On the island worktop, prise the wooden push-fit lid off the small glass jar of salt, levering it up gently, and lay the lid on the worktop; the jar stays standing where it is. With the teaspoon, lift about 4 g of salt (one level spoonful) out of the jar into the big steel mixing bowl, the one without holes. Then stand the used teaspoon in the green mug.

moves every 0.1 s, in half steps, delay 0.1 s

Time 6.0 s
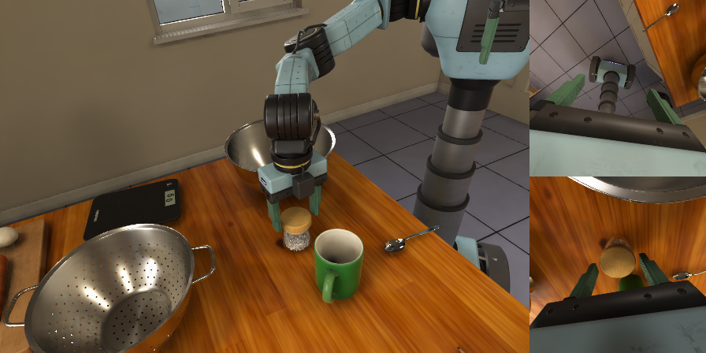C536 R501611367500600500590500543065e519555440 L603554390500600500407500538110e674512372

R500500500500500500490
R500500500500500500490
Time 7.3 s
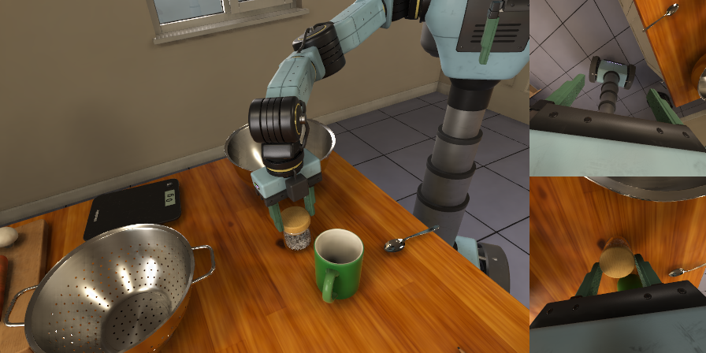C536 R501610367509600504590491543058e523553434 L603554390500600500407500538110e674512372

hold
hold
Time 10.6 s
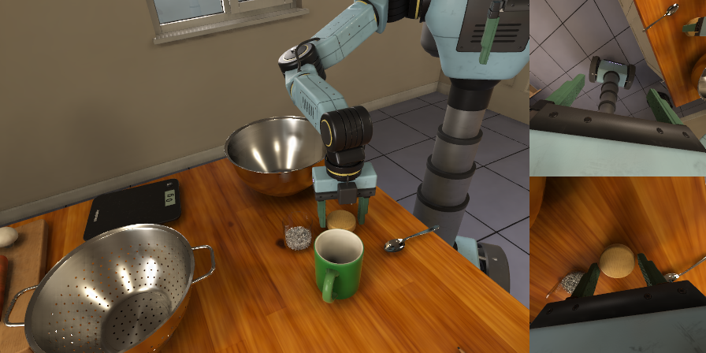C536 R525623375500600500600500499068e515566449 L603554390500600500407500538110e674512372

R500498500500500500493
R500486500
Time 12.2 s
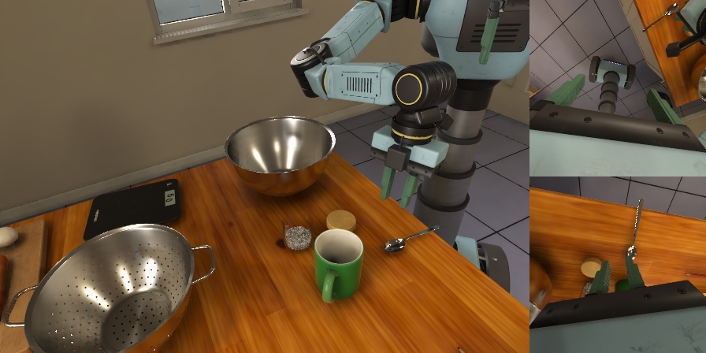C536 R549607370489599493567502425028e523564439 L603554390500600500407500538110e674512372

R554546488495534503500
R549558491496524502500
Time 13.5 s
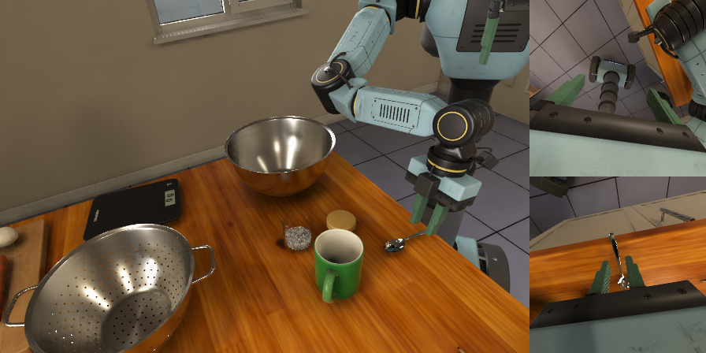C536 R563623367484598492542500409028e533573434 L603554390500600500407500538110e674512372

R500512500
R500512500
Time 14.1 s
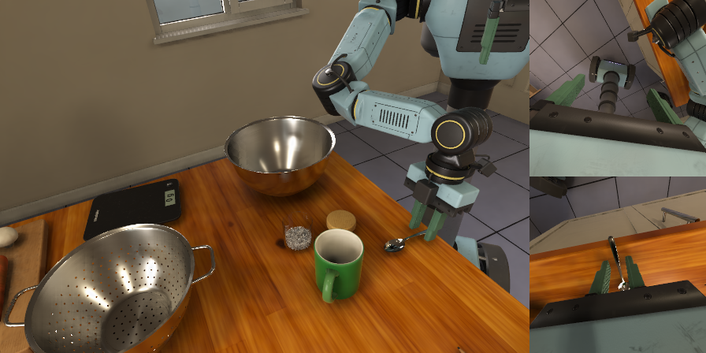C536 R562626366484598493542500409028e534574435 L603554390500600500407500538110e674512372

R500510500
R500510500
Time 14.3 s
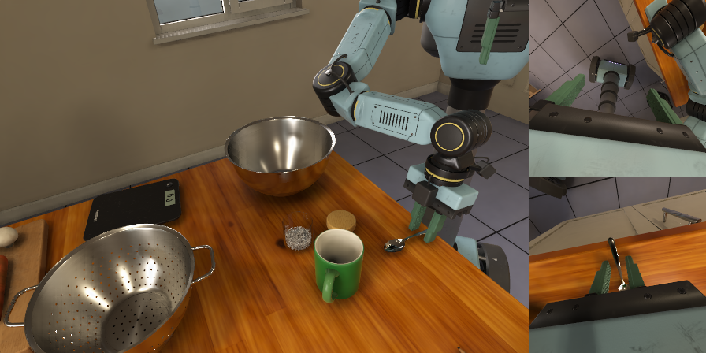C536 R562627366484598493542500409028e534575435 L603554390500600500407500538110e674512372

R500500500
hold
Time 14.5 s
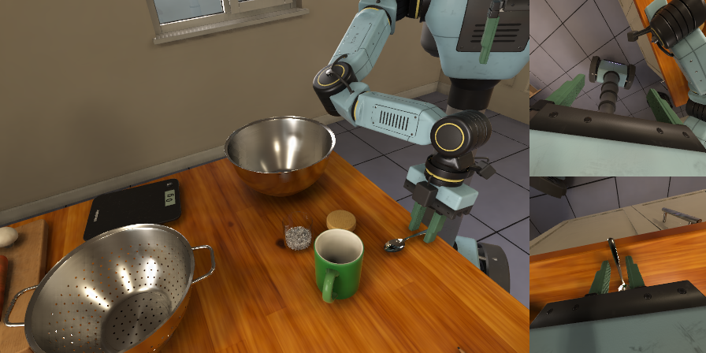C536 R562627366484598493542500409028e534575435 L603554390500600500407500538110e674512372

hold
hold
hold
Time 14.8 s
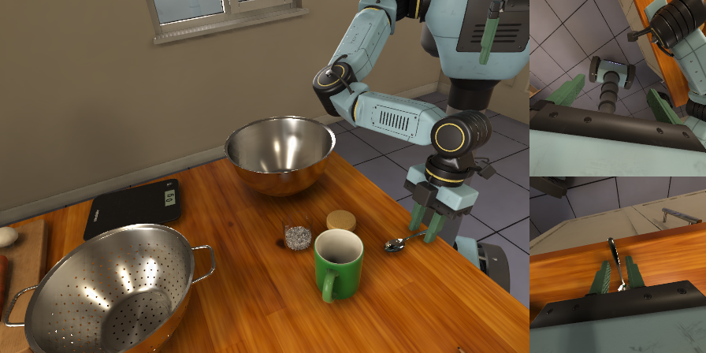C536 R563627366484598493542500409028e534575435 L603554390500600500407500538110e674512372

hold
R500500500500500500472
hold
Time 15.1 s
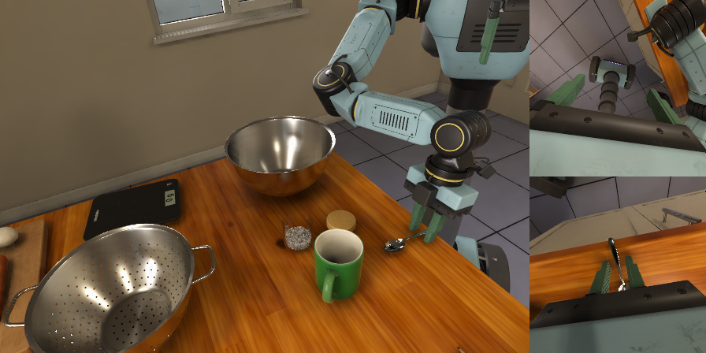C536 R563627366484598493542500409028e534575435 L603554390500600500407500538110e674512372

hold
hold
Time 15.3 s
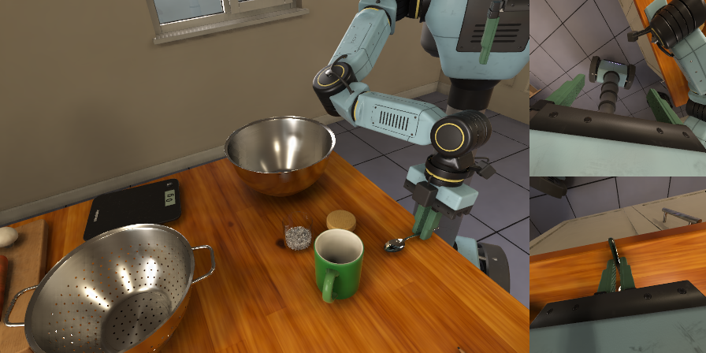C536 R563627367484598493542500409007e534575435 L603554390500600500407500538110e674512372

hold
R500494500
R500488500
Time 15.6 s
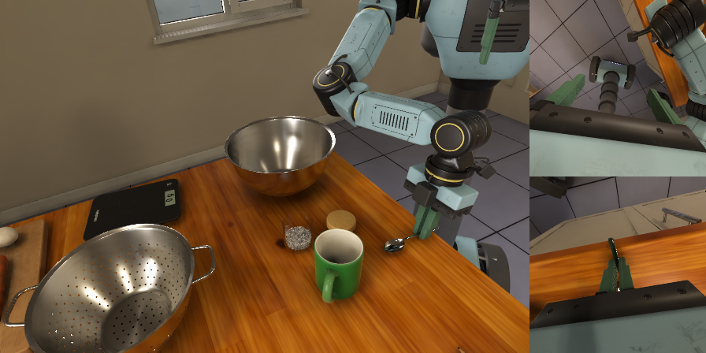C536 R563627367484598493542500409006e534575435 L603554390500600500407500538110e674512372

R500478500
R500470500
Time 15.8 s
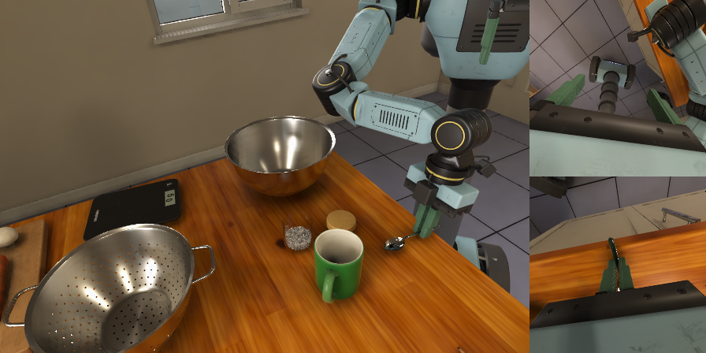C536 R563626366484598493542500409006e534575435 L603554390500600500407500538110e674512372

R500464500
R500466500
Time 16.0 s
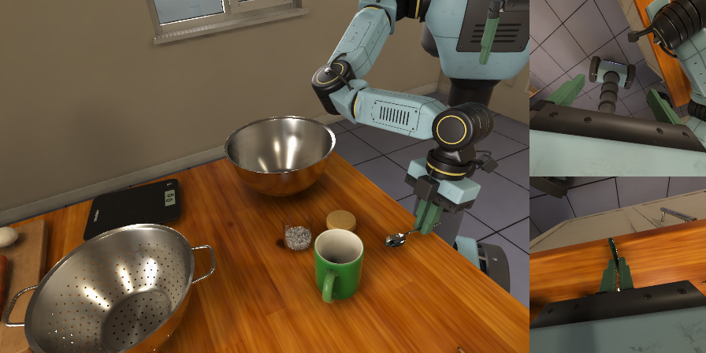C536 R563623367484598493542500409006e533573434 L603554390500600500407500538110e674512372

R500478500
hold
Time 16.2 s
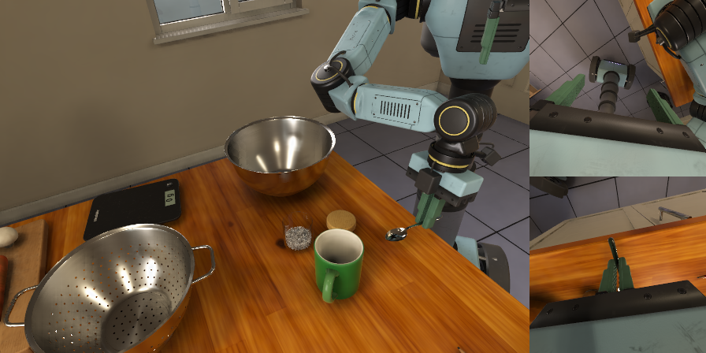C536 R563619366484598493542500409006e533572434 L603554390500600500407500538110e674512372

hold
hold
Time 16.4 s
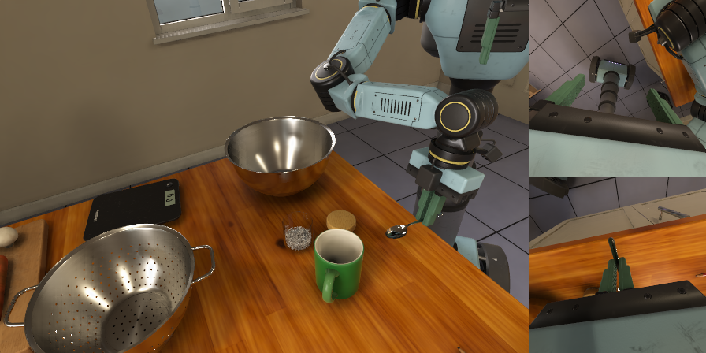C536 R563618367484598493542500409006e533571434 L603554390500600500407500538110e674512372

R494490505502494499500
R487476510503486497500
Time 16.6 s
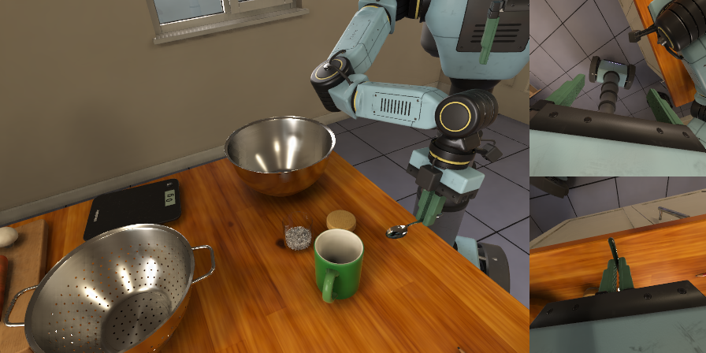C536 R563618366484598493542500409006e533571434 L603554390500600500407500538110e674512372

R475456518504476494500
R466440527507468492500
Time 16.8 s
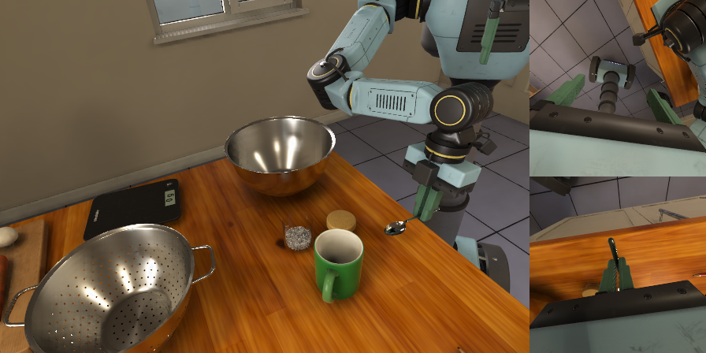C536 R561615368487599493548500412006e531570435 L603554390500600500407500538110e674512372

R461432531508460490500e450456525
R460432532508458490500e449448528
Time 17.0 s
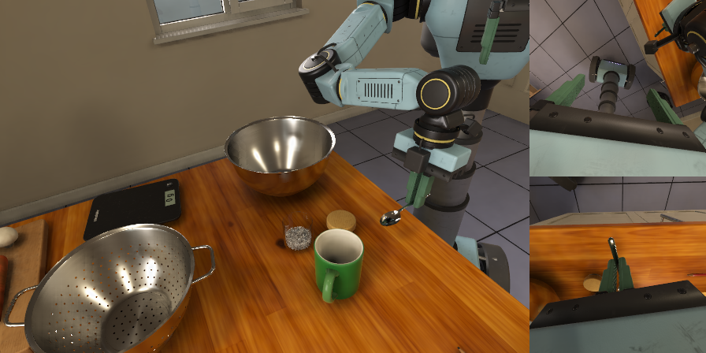C536 R557608371491599494559501419006e526567437 L603554390500600500407500538110e674512372

R455442532509456491500e454448528
R453456531510456493500e460450527
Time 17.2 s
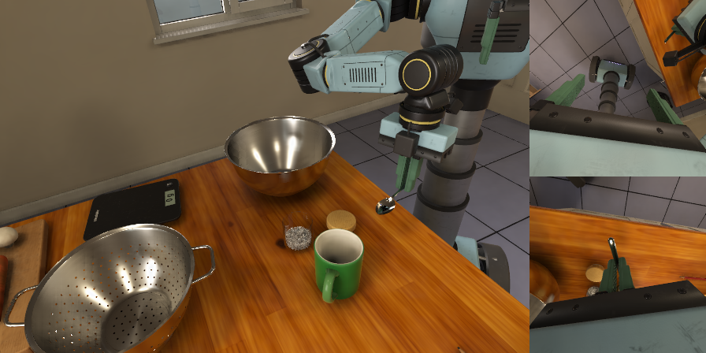C536 R552600375495600495571500430006e521562440 L603554390500600500407500538110e674512372

R450472525512458492500e470464525
R448484522512458492500e479478521
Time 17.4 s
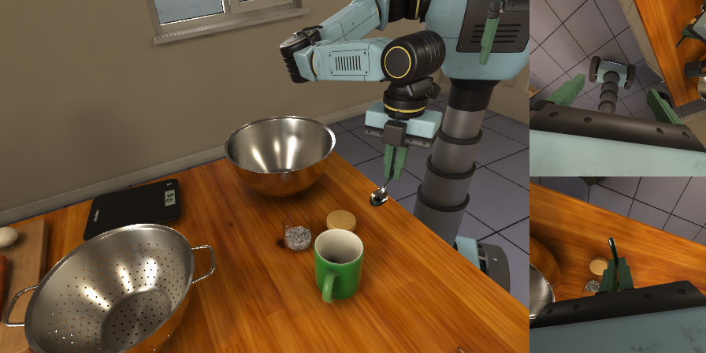C536 R547596378498600499582501443006e516556443 L603554390500600500407500538110e674513372

R448490520513456494500e482480519
R448490520512456497500e483466515
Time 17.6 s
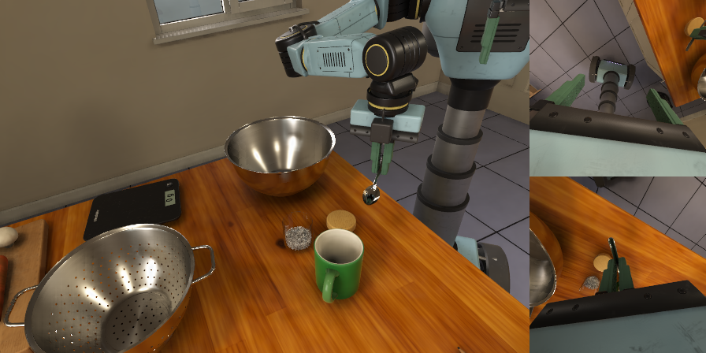C536 R542595380501600503590500456006e514554445 L603554390500600500407500538110e674512372

R448490515512456497500e487468510
R446490512512456497500e493470503
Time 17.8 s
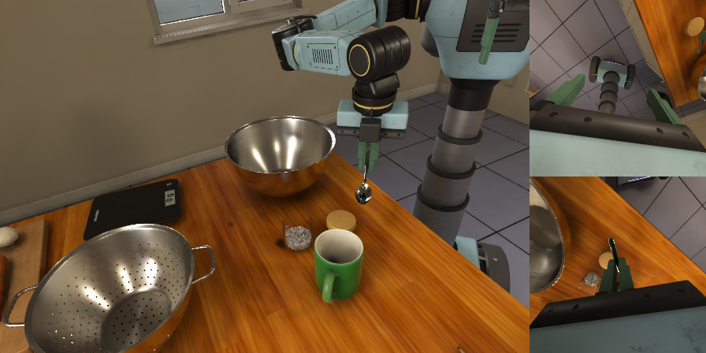C536 R536594382502600508596501472006e512551447 L603554390500600500407500538110e674512372

R444490508513458499500e496466500
R445488506513458500500e501464493
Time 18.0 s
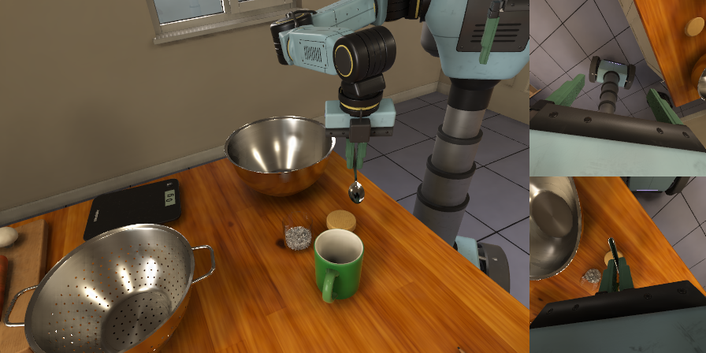C536 R530593383502599513599500488006e511547448 L603554390500600500407500538110e674512372

R446488503513456500500e505466491
R447488500512456503500e507464486
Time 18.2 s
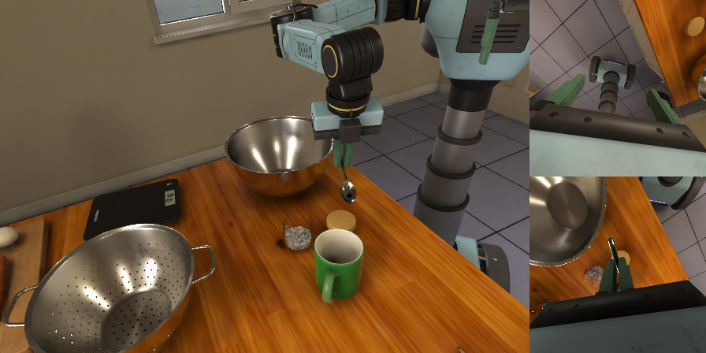C536 R526592384500599517600500499006e511544447 L603554390500600500407500538110e674513372

R447492496512456503500e510468484 Le500502500
R448490493512456503500
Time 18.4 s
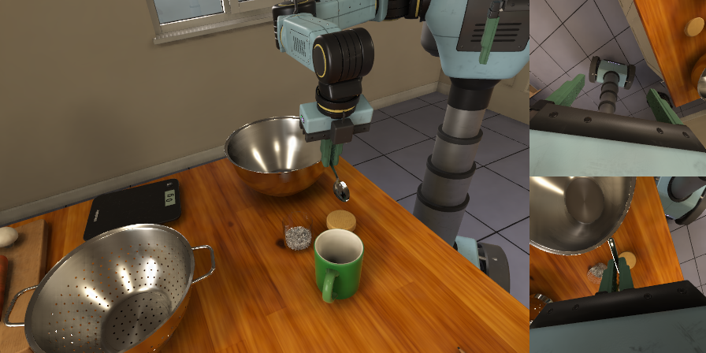C536 R520591384496598521599500516006e512540446 L603554390500600500407500538110e674512372

R449488490511456506500
R451490490512456508500
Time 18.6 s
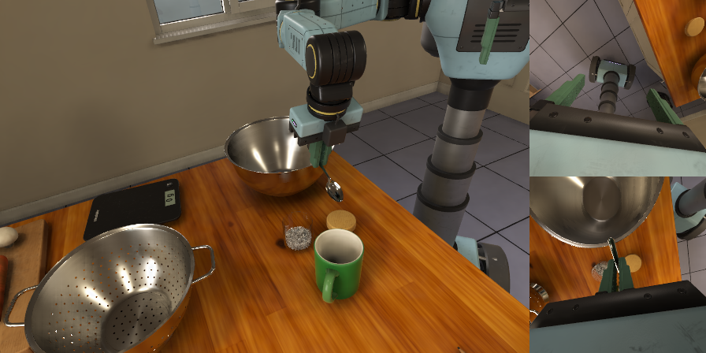C536 R515590383492597525595500532006e513537444 L603554390500600500407500538110e674512372

R452490487512456508500
R456490485510456508500
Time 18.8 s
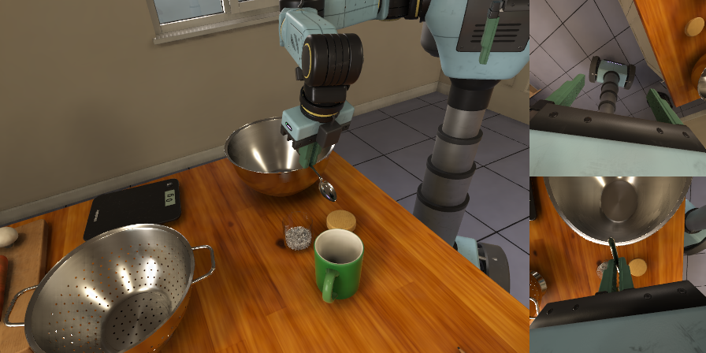C536 R508588382484595528587500550006e515536442 L603554390500600500407500538110e674512372

R458490482509456509500
R460492481509456509500
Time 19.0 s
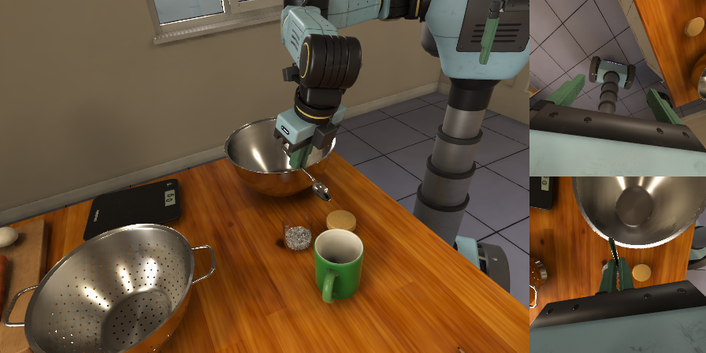C536 R503587380477593528577500564006e517535440 L603554390500600500407500538110e674512372

R462500480509456509500
R466508478507456510500
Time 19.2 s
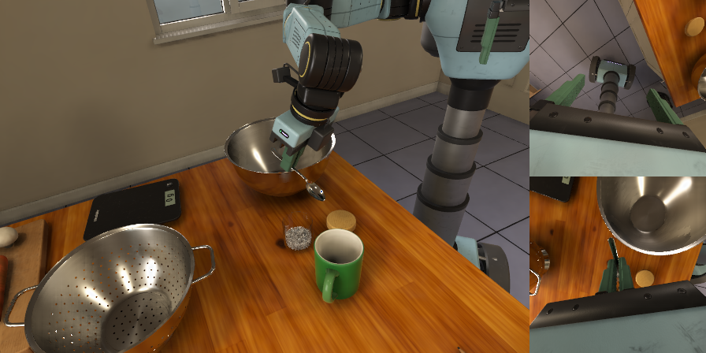C536 R499586378469591527566500575006e518534438 L603554390500600500407500538110e674512372

R468520478508456512500
R470528479506458513500
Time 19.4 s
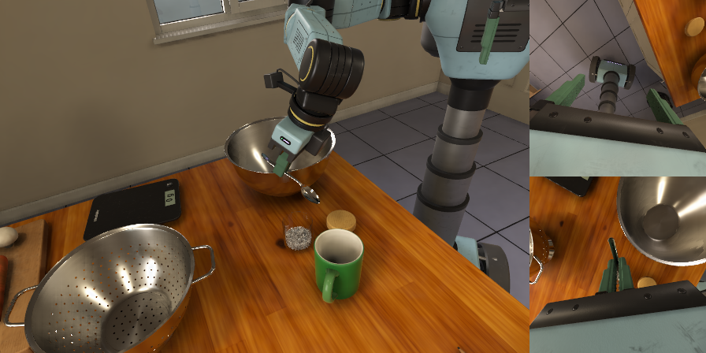C536 R495588376461589524553500585006e519534437 L603554390500600500407500538110e674512372

R475534479505460511500
R477532480504462509500
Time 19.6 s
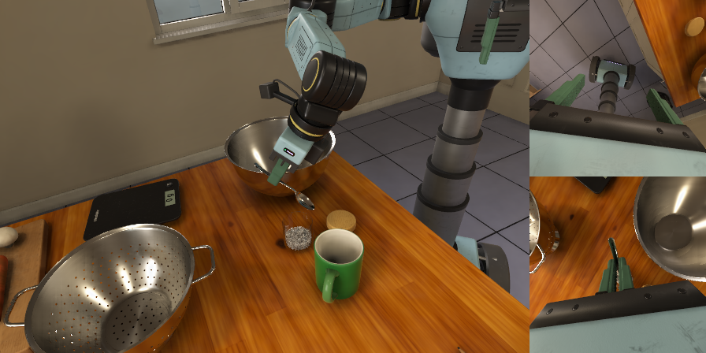C536 R492591373454587519539500592006e519536437 L603554390500600500407500538110e674512372

R483524483503470507500
R489514490501482506500
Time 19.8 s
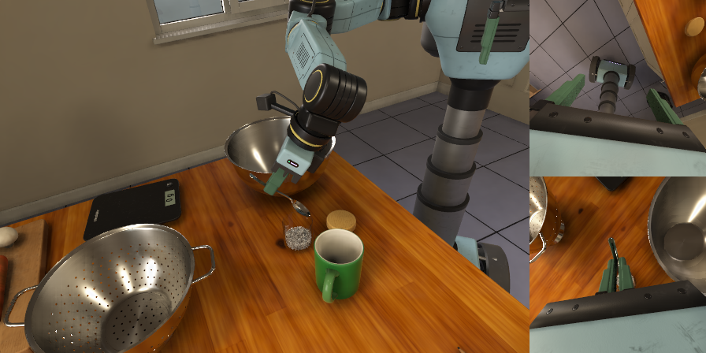C536 R490594372450585515529500596006e519537437 L603554390500600500407500538110e674512372

R496508495499492503500
hold
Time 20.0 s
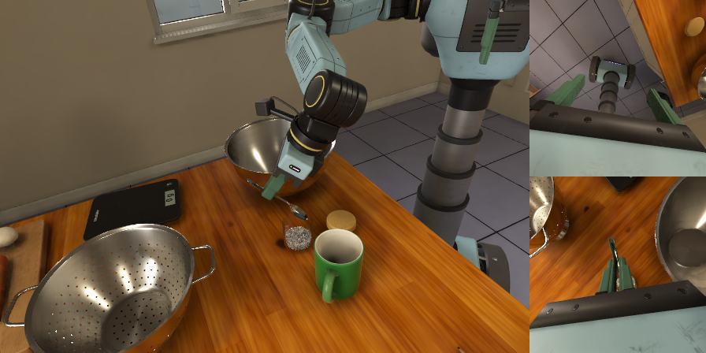C536 R489596371447584512522500598006e518538438 L603554390500600500407500538110e674512372

R500500500
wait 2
R502500499502500508500
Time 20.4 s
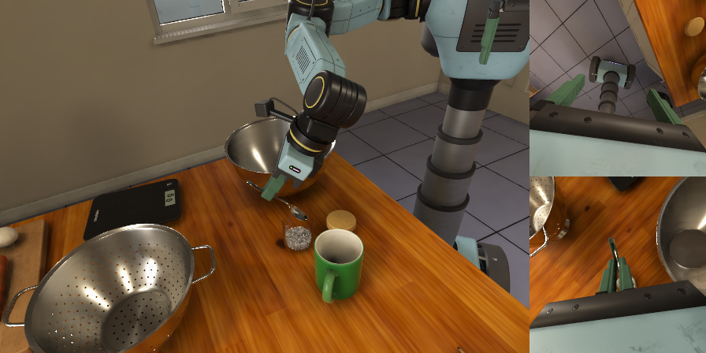C536 R489596371447584511520500598006e518538438 L603554390500600500407500538110e674512372

R502498499504500518500
R504498498506500528500
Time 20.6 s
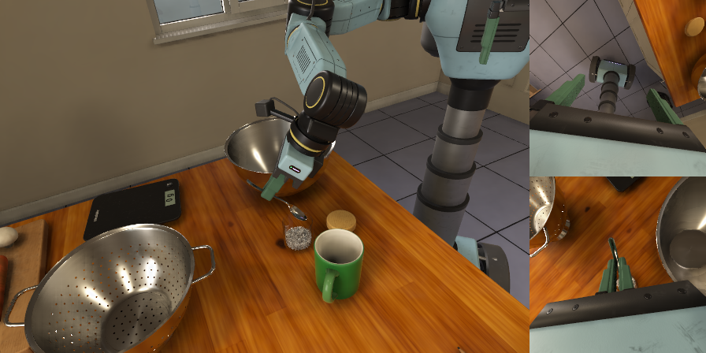C536 R489596370445583512520500598006e519538437 L603554390500600500407500538110e674512372

R504496498506500532500
R508500498507500534500
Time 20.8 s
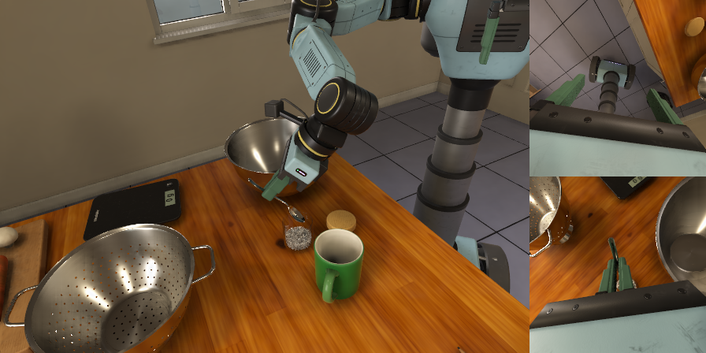C536 R489596370437577513521500598006e520538436 L603554390500600500407500538110e674512372

R509502500508500536500
R512504497508500536500
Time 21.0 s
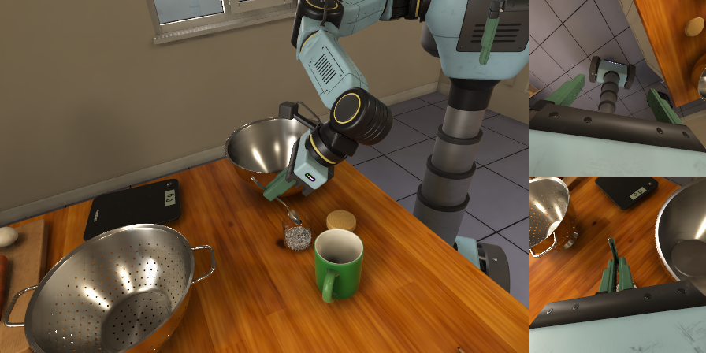C536 R490595370428568515520500598006e523539433 L603554390500600500407500538110e674512372

R514508496507500534500
R514516496507500530500
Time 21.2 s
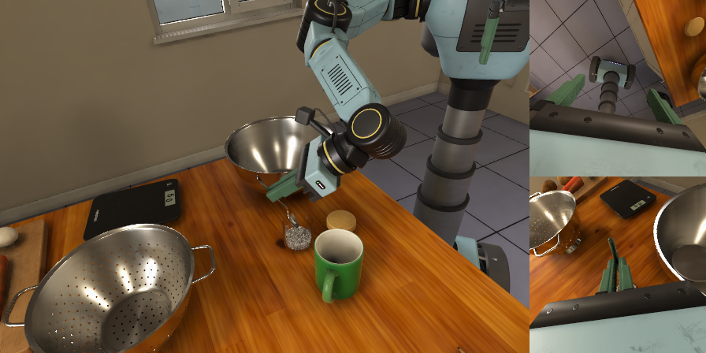C536 R491596370420557517520500598006e526541430 L603554390500600500407500538110e674512372

R511524499505500524500
R506526499
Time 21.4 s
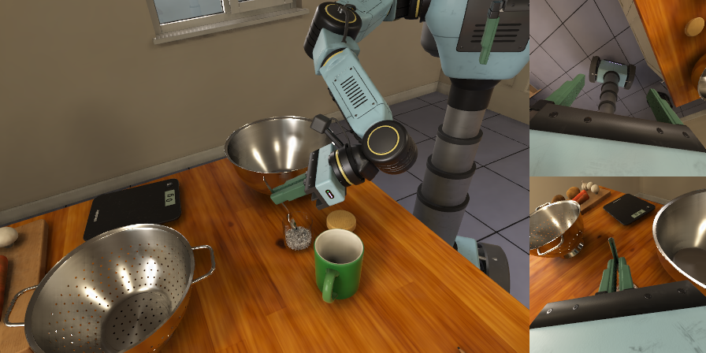C536 R492597370414547519521499598006e530543428 L603554390500600500407500538110e674512372

R502526499500500500500
R498522501499500487500
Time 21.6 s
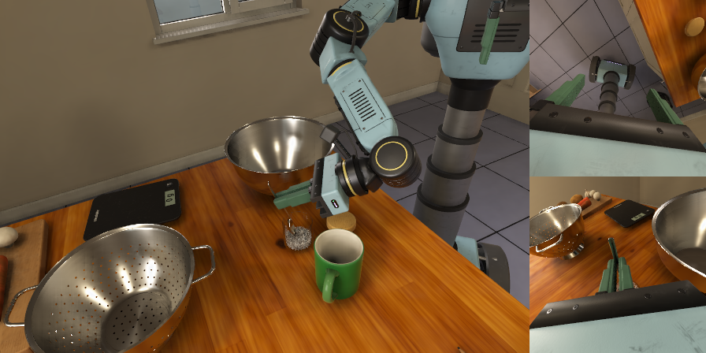C536 R493600369411542519521500598006e532546426 L603554390500600500407500538110e674512372

R496520502497500479500
R494516501495500474500
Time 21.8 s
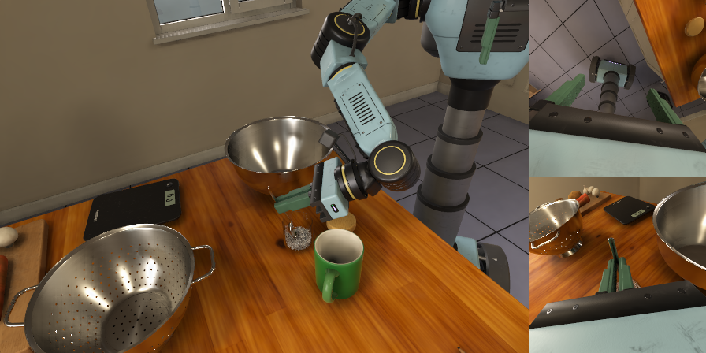C536 R493603369413545519521499598006e532547426 L603554390500600500407500538110e674512372

R494514501495500474500
R496512502495500474500
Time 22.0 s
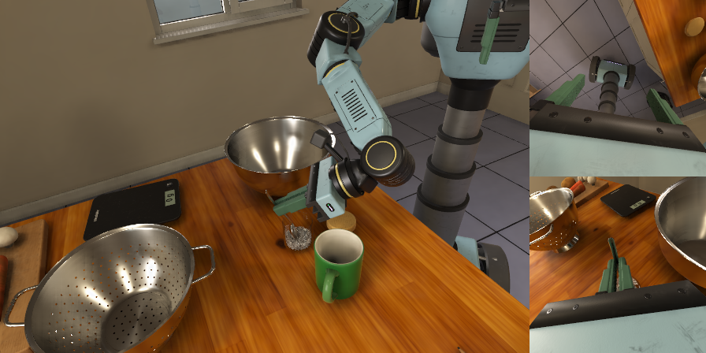C536 R492605370417553518521499598006e530546428 L603554390500600500407500538110e674512372

R498512501495500474500
R498512501495500474500
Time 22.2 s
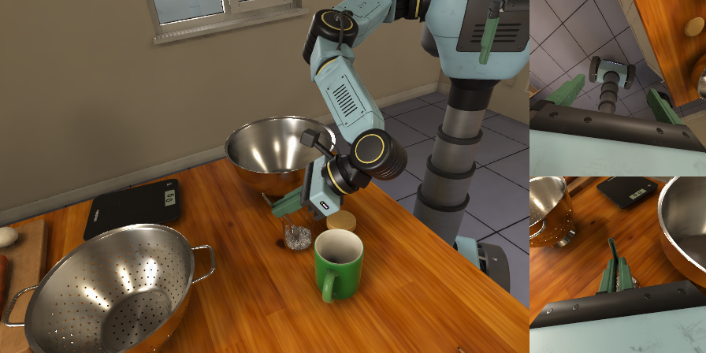C536 R492606370423561517521499598006e527546430 L603554390500600500407500538110e674512372

R500512500495500476500
R499510498495500476500
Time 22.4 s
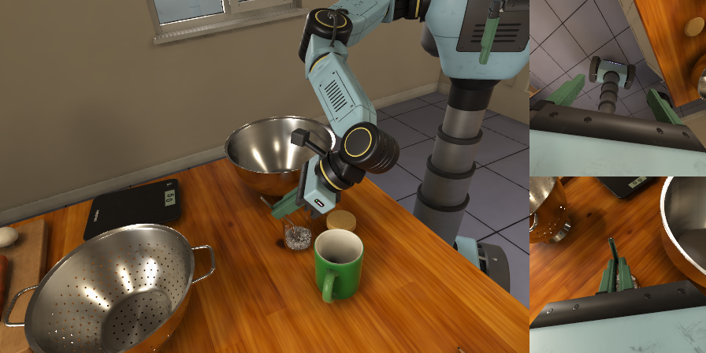C536 R492607370429569515521499598006e525545432 L603554390500600500407500538110e674512372

R496508500495500476500
R492504502495500474500
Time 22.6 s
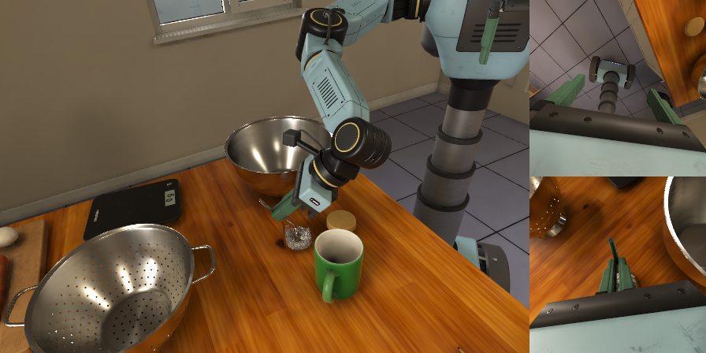C536 R492608370435575514521499598006e523545433 L603554390500600500407500538110e674512372

R490500502495500474500
R488498503494500472500
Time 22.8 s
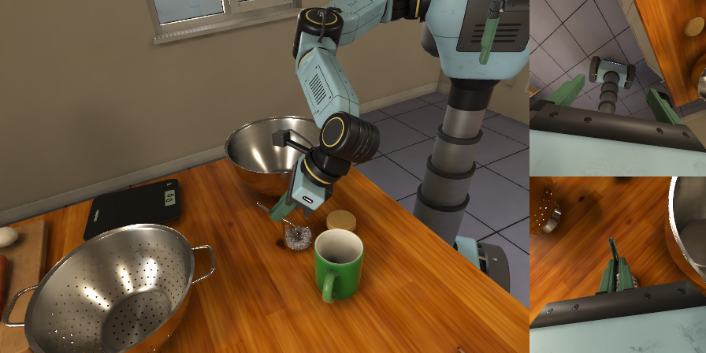C536 R491609370443581513520499598006e521545435 L603554390500600500407500538110e674512372

R486496502494500472500
R484496503493500470500
